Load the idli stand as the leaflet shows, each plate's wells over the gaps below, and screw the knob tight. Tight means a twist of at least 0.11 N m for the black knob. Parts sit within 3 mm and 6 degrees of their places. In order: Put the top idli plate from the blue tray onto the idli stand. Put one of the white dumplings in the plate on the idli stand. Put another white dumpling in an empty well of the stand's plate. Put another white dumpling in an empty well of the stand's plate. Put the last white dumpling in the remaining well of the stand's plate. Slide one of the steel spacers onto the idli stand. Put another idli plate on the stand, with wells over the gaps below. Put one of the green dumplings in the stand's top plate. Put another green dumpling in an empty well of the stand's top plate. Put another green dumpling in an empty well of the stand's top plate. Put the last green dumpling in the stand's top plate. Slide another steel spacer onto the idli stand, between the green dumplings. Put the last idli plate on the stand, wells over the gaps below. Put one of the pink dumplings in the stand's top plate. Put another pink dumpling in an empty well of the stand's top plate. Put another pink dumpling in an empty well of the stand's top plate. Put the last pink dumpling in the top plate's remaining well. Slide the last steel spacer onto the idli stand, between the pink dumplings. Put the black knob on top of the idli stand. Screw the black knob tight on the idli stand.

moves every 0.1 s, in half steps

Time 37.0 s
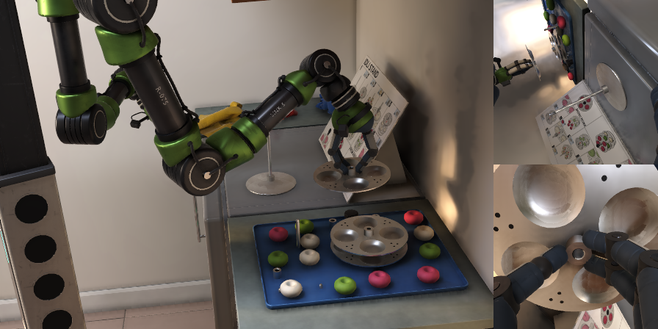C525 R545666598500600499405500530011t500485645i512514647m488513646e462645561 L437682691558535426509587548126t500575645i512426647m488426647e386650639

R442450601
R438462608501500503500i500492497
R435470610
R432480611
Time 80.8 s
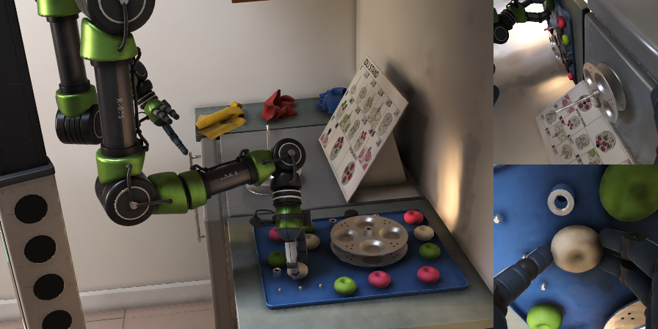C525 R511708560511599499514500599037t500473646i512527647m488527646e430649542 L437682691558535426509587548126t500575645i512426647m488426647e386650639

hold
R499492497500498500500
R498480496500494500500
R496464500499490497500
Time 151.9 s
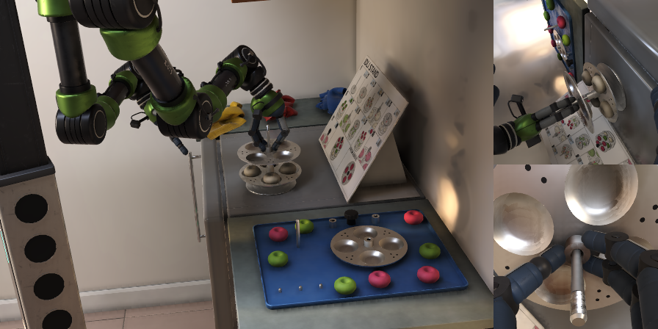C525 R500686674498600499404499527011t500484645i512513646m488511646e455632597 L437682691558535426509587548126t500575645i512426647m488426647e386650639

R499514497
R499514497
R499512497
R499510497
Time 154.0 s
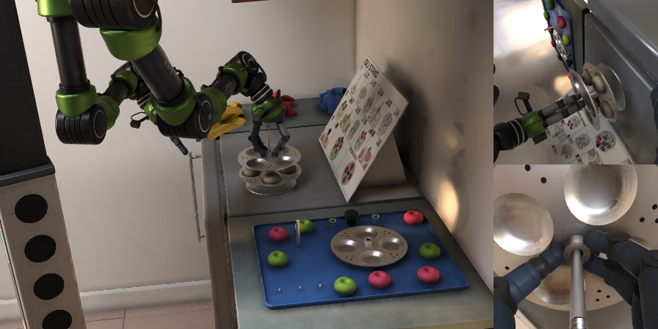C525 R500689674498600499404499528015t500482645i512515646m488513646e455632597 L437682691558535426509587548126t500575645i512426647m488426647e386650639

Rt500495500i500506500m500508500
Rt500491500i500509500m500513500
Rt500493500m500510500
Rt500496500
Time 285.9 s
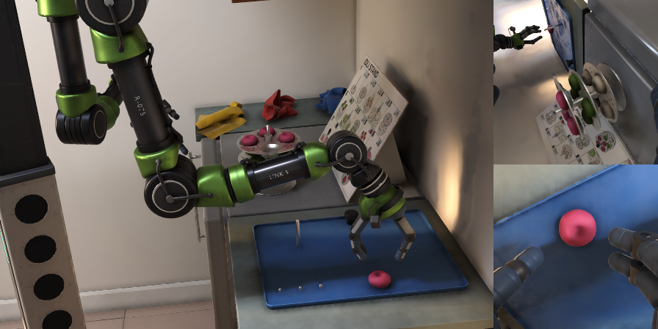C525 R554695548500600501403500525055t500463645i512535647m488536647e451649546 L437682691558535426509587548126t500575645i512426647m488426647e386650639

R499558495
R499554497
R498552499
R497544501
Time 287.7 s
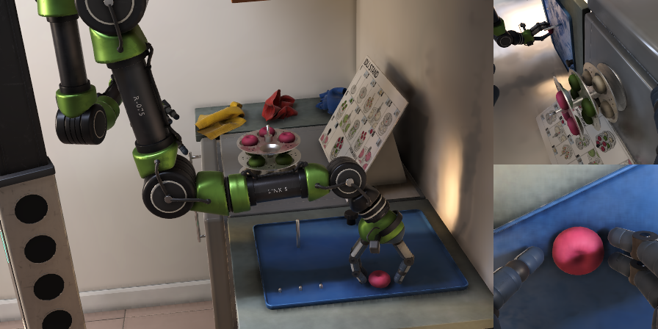C525 R554708548500600500403500525053t500464645i512535647m488535647e450649546 L437682691558535426509587548126t500575645i512426647m488426647e386650639

R498498503t500505500i500495500m500495500
Rt500505500i500495500m500495500
Rt500505500i500495500m500495500
Rt500505500i500495500m500495500
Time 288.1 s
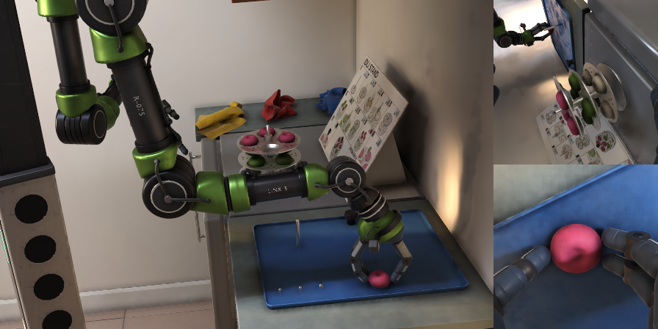C525 R554708549500600500403500525042t500470645i512529647m488530647e450649546 L437682691558535426509587548126t500575645i512426647m488426647e386650639

Rt500505500i500495500m500495500
Rt500501500i500499500m500495500
Rt500499500m500495500
Rt500503499i500497499m500499499
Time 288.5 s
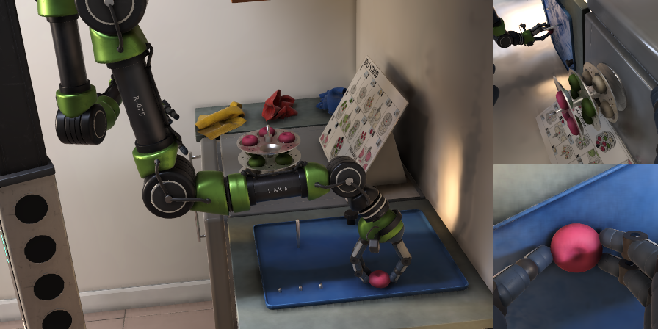C525 R554708549500600500403500525038t500471646i512528647m488525647e450649546 L437682691558535426509587548126t500575645i512426647m488426647e386650639

Rt500506499i500496499m500499499
Ri500497499
Rt500505499
hold
Rt500503499i500496499m500497499
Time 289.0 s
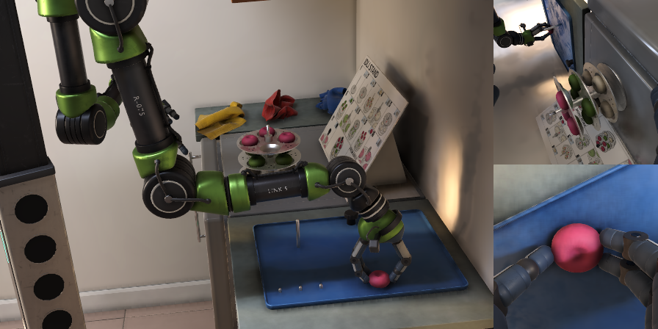C525 R554708549500600500403500525037t500473645i512528647m488526646e450649546 L437682691558535426509587548126t500575645i512426647m488426647e386650639

R498498499
R498490499
R498480499
R498462499
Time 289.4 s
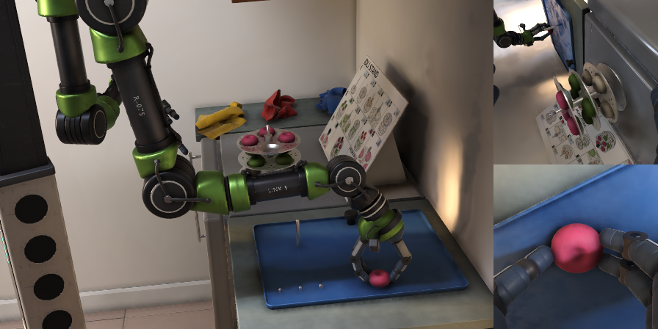C525 R554707549500600500403500525037t500473645i512528646m488526646e450649546 L437682691558535426509587548126t500575645i512426647m488426647e386650639

R498448503
R493438512500498500500
R487434525500496500500
R476436544500494500500
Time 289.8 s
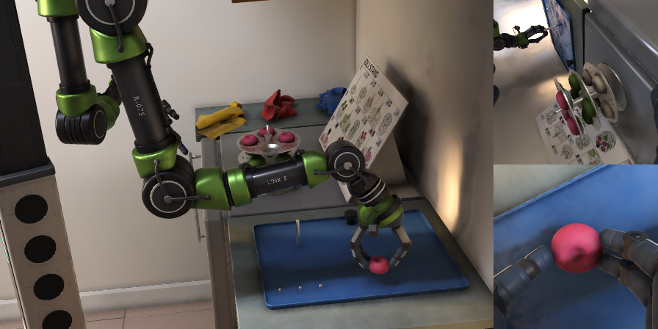C525 R553698550501600500403500524037t500473645i512528646m488526646e450649547 L437682691558535426509587548126t500575645i512426647m488426647e386650639

R467438564500494500500
R456446586500492500500t500504499m500498500
R450450600500490500500
R445454612500488500500
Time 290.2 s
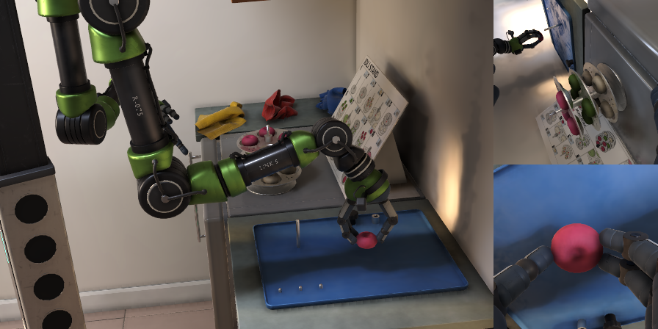C525 R548689562501600500402501520037t500473645i512528646m488526646e447649547 L437682691558535426509587548126t500575645i512426647m488426647e386650639

R442456617500488500500
R439456618499488502500
R440456616501488503500
R440456616502488501500
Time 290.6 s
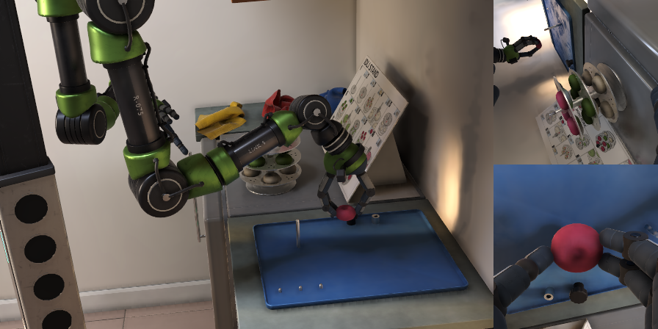C525 R539683580501600499401501514037t500473645i512528646m488526646e444649549 L437682691558535426509587548126t500575645i512426647m488426647e386650639

R440456616502488501500
R439458618502488501500
R438460619502488501500
R440464620502486501500
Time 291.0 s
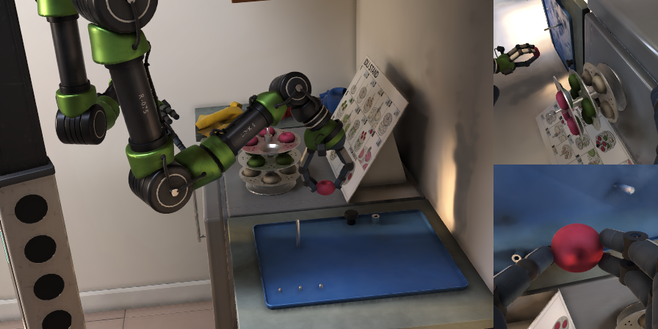C525 R530676599501600500400501507037t500473645i512528646m488526646e446649552 L437682691558535426509587548126t500575645i512426647m488426647e386650639

R441466619502486501500
R442472617502486501500
R442478617502486501500
R441482619500486500500
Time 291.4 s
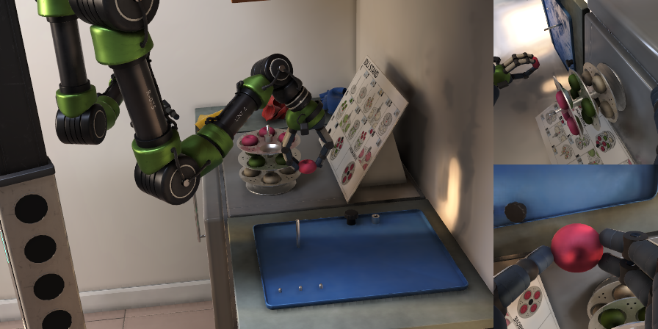C525 R521672617501600500400501500037t500473645i512528646m488526646e448648558 L437682691558535426509587548126t500575645i512426647m488426647e386650639

R440484620500486500500
R442486617500486500500
R442488612502486501500
R449490602502488501500
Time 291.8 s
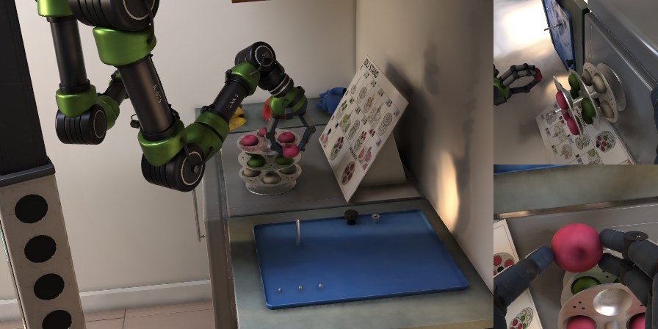C525 R512670636501600499400501492037t500473645i512528646m488526646e451646567 L437682691558535426509587548126t500575645i512426647m488426647e386650639

R453494591502488501500
R459498580502490501500
R464502576502492501500
R469506572502492501500
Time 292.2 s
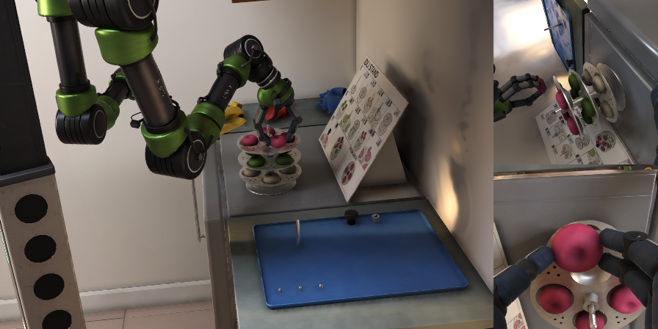C525 R505669650501600500401501487037t500473645i512528646m488526646e451644575 L437682691558535426509587548126t500575645i512426647m488426647e386650639

R472510567
R476514556500494500500
R483520541
R488524523
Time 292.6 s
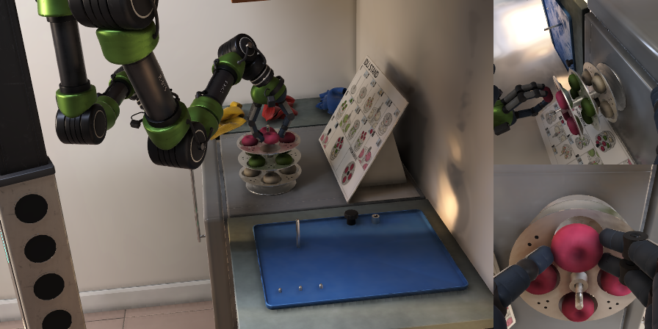C525 R501672660501600500401500484037t500473645i512528646m488526646e452641581 L437682691558535426509587548126t500575645i512426647m488426647e386650639

R495524509
R497516501
hold
hold
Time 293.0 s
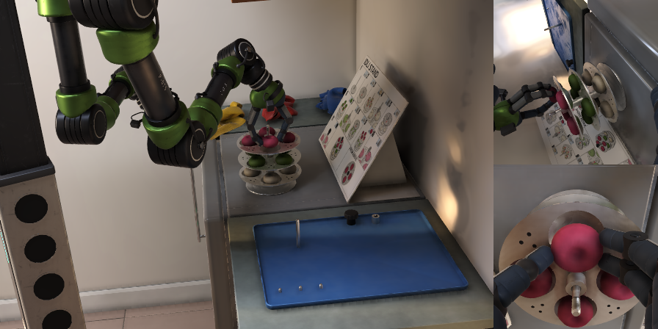C525 R501675662501600500401500483037t500473645i512528646m488526646e451641581 L437682691558535426509587548126t500575645i512426647m488426647e386650639

hold
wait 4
R499500495
hold
hold
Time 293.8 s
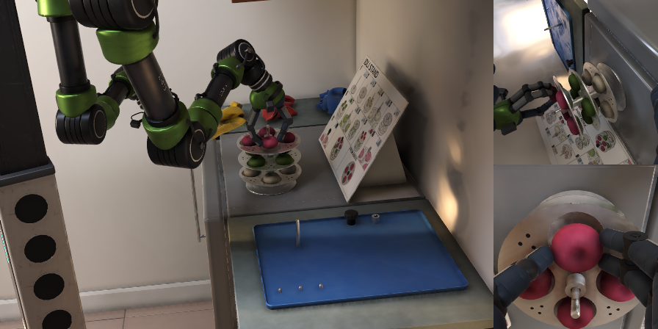C525 R501675661501600500401501483037t500473645i512528646m488526646e451642581 L437682691558535426509587548126t500575645i512426647m488426647e386650639

R499498497
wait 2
R499500497
R499504497
R499508497
R499510497
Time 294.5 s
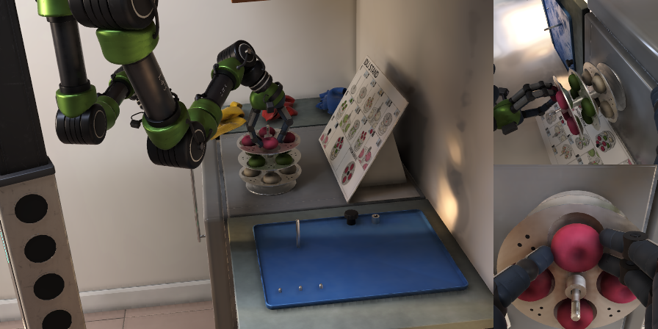C525 R501676661501600500401500483037t500473645i512528646m488526646e451642581 L437682691558535426509587548126t500575645i512426647m488426647e386650639

R499510497
R501508498
hold
hold
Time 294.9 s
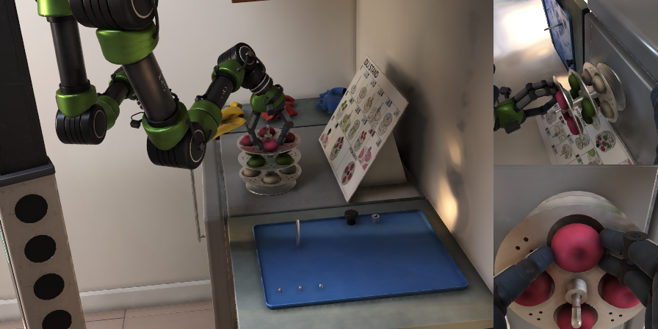C525 R501677662501600500401500483037t500473645i512528646m488526646e451642581 L437682691558535426509587548126t500575645i512426647m488426647e386650639

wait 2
Rt500502500i500498500m500498500
Rt500499500i500499500m500499500
Rt500498500i500502500m500502500
Rt500497500i500503500m500503500
Rt500496500i500505500m500505500
Rt500494500i500505500m500507500
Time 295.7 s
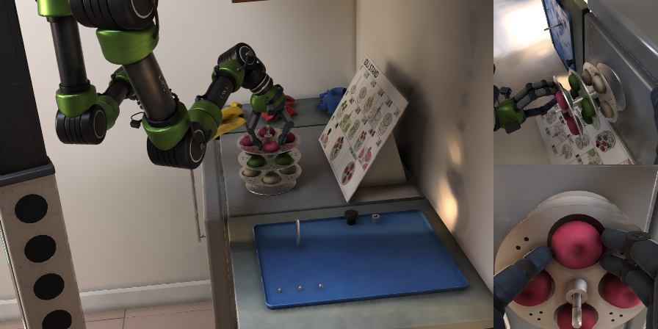C525 R501677662501600500401500483043t500470645i512530647m488529647e451642581 L437682691558535426509587548126t500575645i512426647m488426647e386650639

hold
hold
hold
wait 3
R500492496
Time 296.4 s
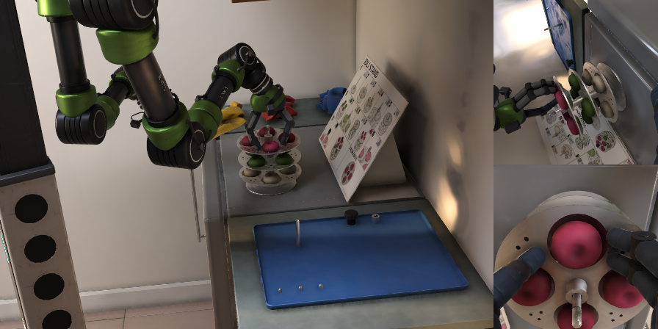C525 R501677662501600500401500483052t500465645i512534647m488534647e451642581 L437682691558535426509587548126t500575645i512426647m488426647e386650639

R501482494
R502468492
R503458490502502501500t500501500i500499500m500499500
R507458484500508500500
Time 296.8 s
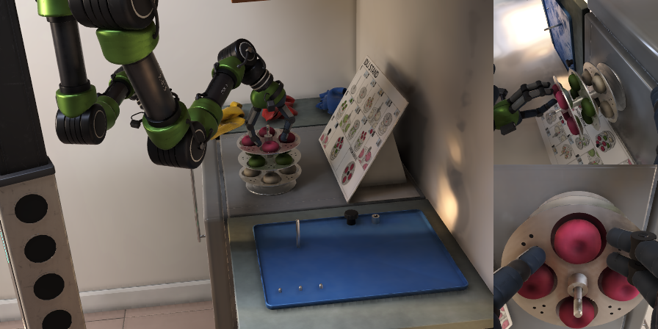C525 R501674661501600500401500483052t500465645i512534647m488534647e452642581 L437682691558535426509587548126t500575645i512426647m488426647e386650639

R514466473500516500500
R524478460500524500500t500504500i500497500m500497500
R531488451500530500500t500501500i500499500m500499500
R537496443500536500500t500504500i500497500m500497500
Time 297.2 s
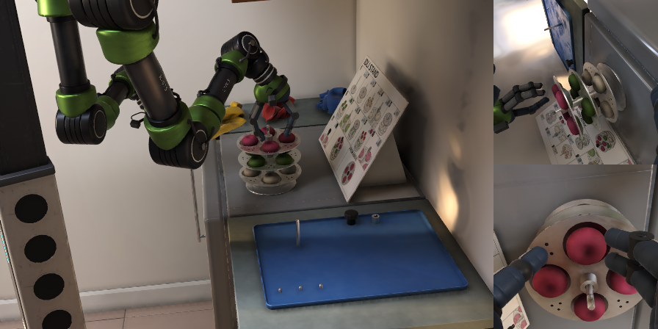C525 R504670656500600500400500494047t500468645i512532647m488532647e453642580 L437682691558535426509587548126t500575645i512426647m488426647e386650639

R540500440500538500500t500501500i500499500m500499500
R543502439500540500500t500504499i500497499m500497499
R545504441500540500500t500501500i500499500m500499500
R546506442500542500500t500503500i500497500m500497500
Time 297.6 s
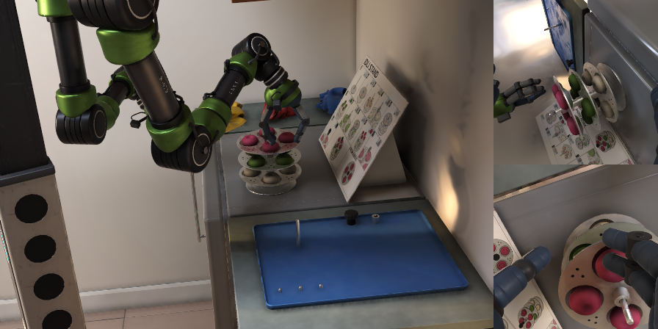C525 R511670647500600500401500515043t500470645i512530646m488530646e454642578 L437682691558535426509587548126t500575645i512426647m488426647e386650639

R546508442500542500500t500499500i500501500m500501500
R546510442500542500500t500503500i500498500m500498500
R548512443500540500500t500501500i500498500m500498500
R549514445500542500500t500503500
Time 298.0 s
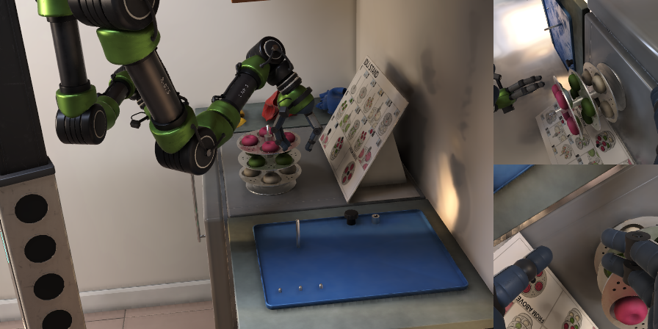C525 R518672639500600501407500537040t500472645i512529646m488529646e457642576 L437682691558535426509587548126t500575645i512426647m488426647e386650639

R553516450500542500500t500501500i500498500m500498500
R556516452500544500500t500502500
R559518451498546499500t500503500i500498500m500498500
R562520451498546499500t500501500i500499500m500499500
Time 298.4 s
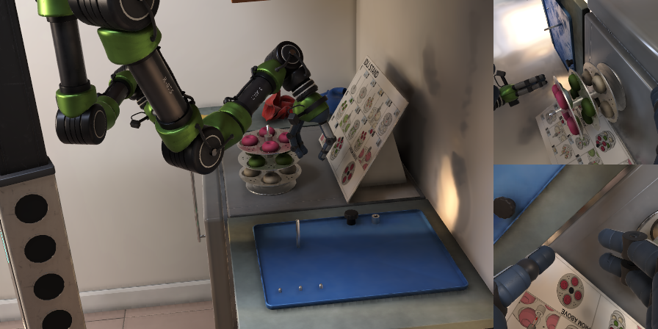C525 R527674631500600501418500557036t500474645i512527646m488527646e461641576 L437682691558535426509587548126t500575645i512426647m488426647e386650639

R561522452500546500500t500503500i500497500m500497500
R563522453500546500500t500500501i500500501m500500501
R563524453500546500500t500503500i500498500m500498500
R564526455500546500500t500501500i500497500m500497500
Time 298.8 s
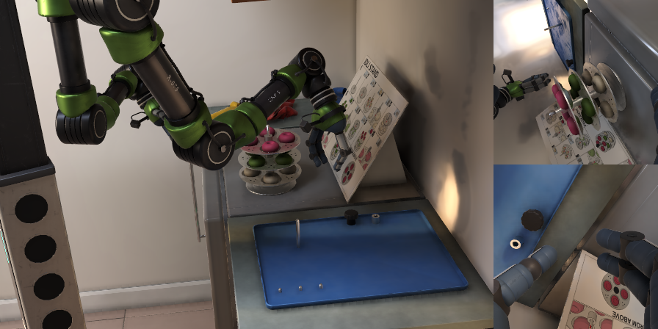C525 R537678624500600500435500576033t500476646i512525647m488526647e467639576 L437682691558535426509587548126t500575645i512426647m488426647e386650639

R563526456500544500500t500503499i500497499m500497499
R562528458500544500500t500504499i500497499m500497499
R560528459498542499500t500501500i500499500m500499500
R556528461499540497500t500502500i500498500m500498500
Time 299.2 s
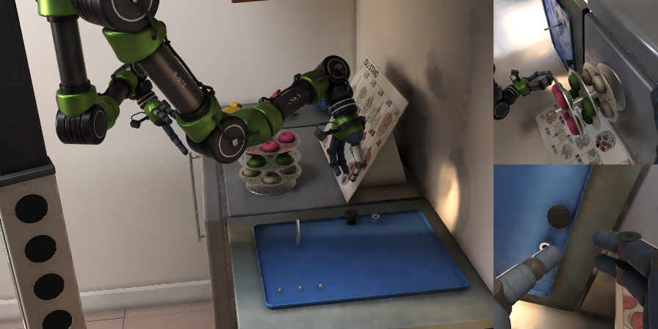C525 R547683618500600500455499589026t500479645i512522646m488523646e474636577 L437682691558535426509587548126t500575645i512426647m488426647e386650639

R549528464499536497500t500500501i500498501m500498501
R544530468501534498500t500501500i500499500m500499500
R541534473500530500500t500503500i500498500m500498500
R540542480500528500500t500501500i500499500m500499500
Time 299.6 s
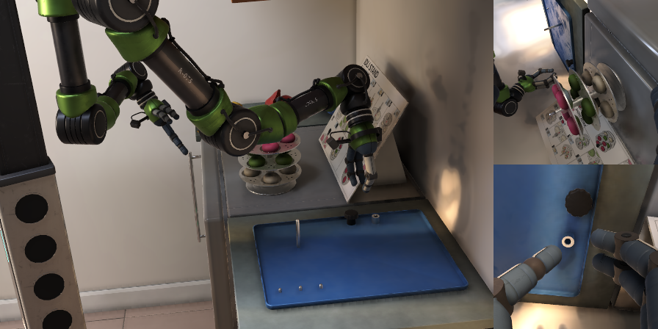C525 R555688613500600500473500596024t500480645i512521646m488521646e480633578 L437682691558535426509587548126t500575645i512426647m488426647e386650639

R539550486500526500500t500503499i500497499m500497499
R534552490500524500500t500499500i500499500m500499500
R525550494501518498500
R516546496501512498500t500498501
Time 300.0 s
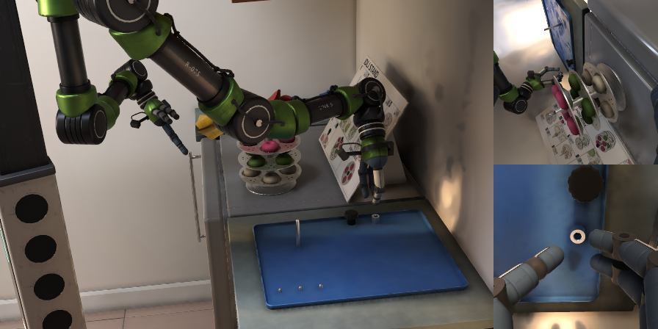C525 R561696611500600500486500599022t500481645i512519646m488519646e487627580 L437682691558535426509587548126t500575645i512426647m488426647e386650639

R508544498
R504536498500504500500
R501532498
R501520498
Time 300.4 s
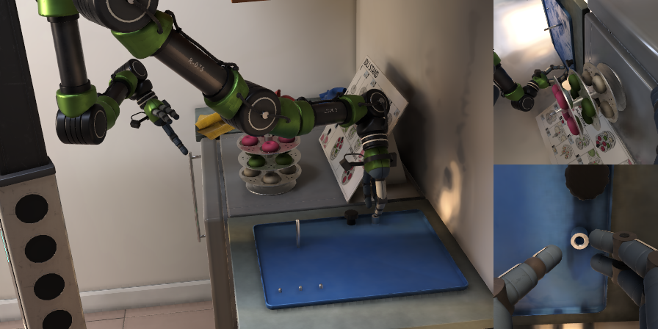C525 R562702611500600500489500599023t500479646i512519646m488520646e491624582 L437682691558535426509587548126t500575645i512426647m488426647e386650639

hold
hold
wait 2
R497500498
R498506499
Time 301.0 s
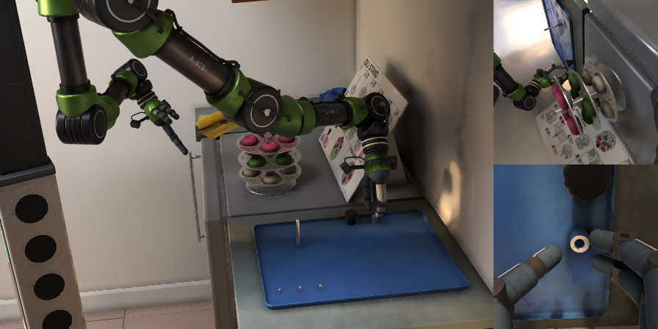C525 R562704611500600500489500599023t500479646i512519646m488520646e491623582 L437682691558535426509587548126t500575645i512426647m488426647e386650639

R499510502
R500514500
R500514500
R498516496
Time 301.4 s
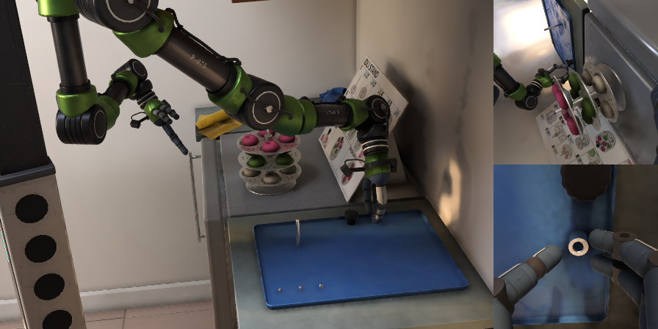C525 R562706612500600500489500599023t500479646i512519646m488520646e493621583 L437682691558535426509587548126t500575645i512426647m488426647e386650639

R498514496
R498512499
R498510499
R498508499
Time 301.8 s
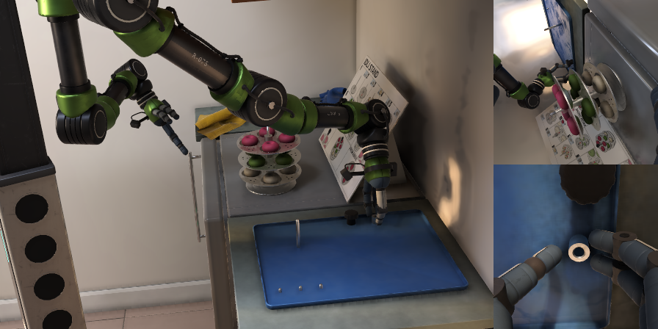C525 R562708612500600500489500599023t500479646i512519646m488520646e494620584 L437682691558535426509587548126t500575645i512426647m488426647e386650639

hold
hold
hold
hold
Rt500505500i500497500m500497500
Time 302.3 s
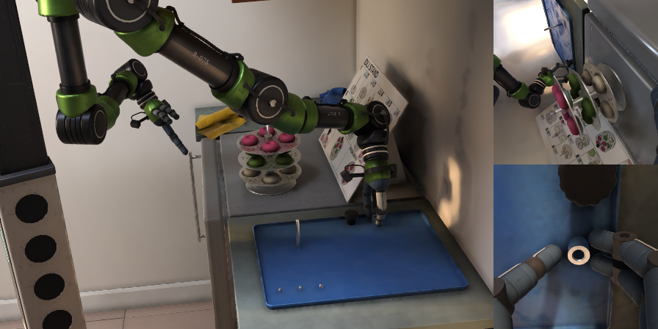C525 R562709612500600500489500599023t500479646i512519646m488520646e494619585 L437682691558535426509587548126t500575645i512426647m488426647e386650639

Ri500496500m500496500
Rt500505500i500496500m500496500
Rt500506500i500496500m500496500
Rt500505500i500496500m500496500
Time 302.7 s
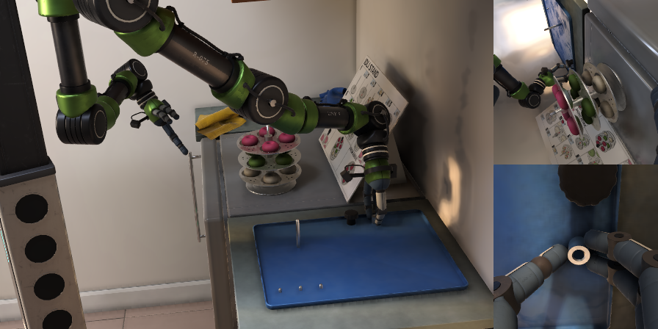C525 R562709612500600500489500599012t500486646i512515646m488515646e494619585 L437682691558535426509587548126t500575645i512426647m488426647e386650639

Rt500506500i500496500m500496500
Rt500500499i500501500m500496500
Rt500502499i500499500m500499500
Rt500505498i500496499m500498499
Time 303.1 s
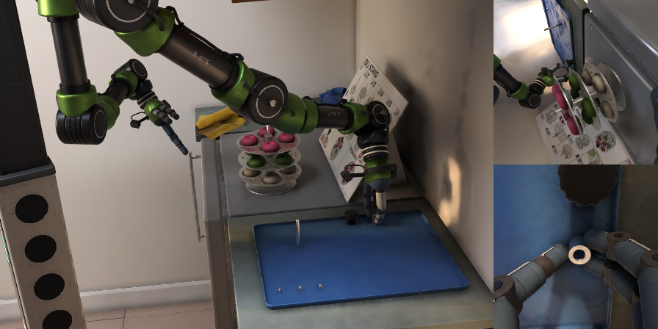C525 R562709612500600500489500599011t500487646i512515647m488513647e494619585 L437682691558535426509587548126t500575645i512426647m488426647e386650639

Rt500506498
hold
hold
R497490498t500504499
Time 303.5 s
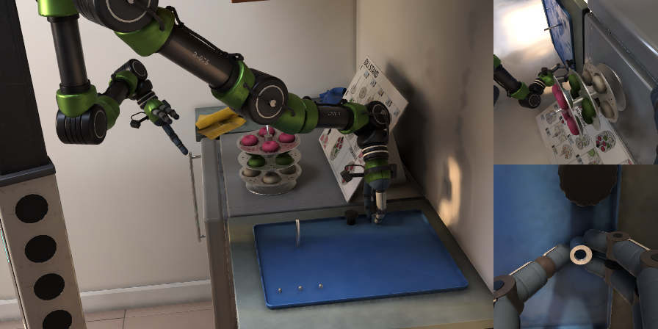C525 R562709612500600500489500599009t500488645i512515647m488513646e494619585 L437682691558535426509587548126t500575645i512426647m488426647e386650639

R497480498i500495498
R497462498
R496448500
R491434504500496500500
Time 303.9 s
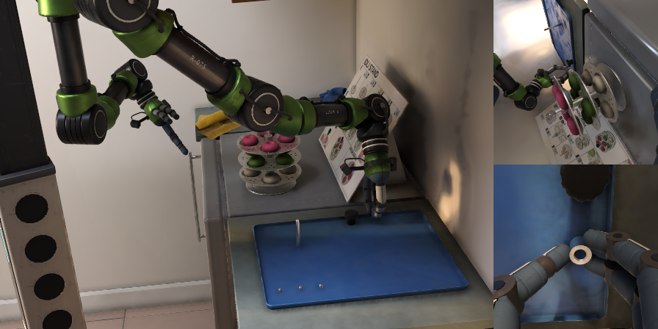C525 R562704612500600500489500599009t500488646i512515647m488513646e492622583 L437682691558535426509587548126t500575645i512426647m488426647e386650639

R483428509500490500500
R475426515500482500500t500505498m500497499
R466432522502476501500i500495498
R457440526502470501500
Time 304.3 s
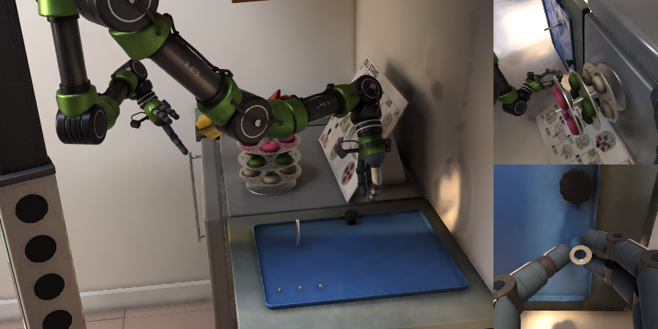C525 R558693615500600500479500598009t500488646i512515647m488513646e486628581 L437682691558535426509587548126t500575645i512426647m488426647e386650639

R451448531500466500500
R446454536499462502500
R441456540499458502500
R440458541501456503500
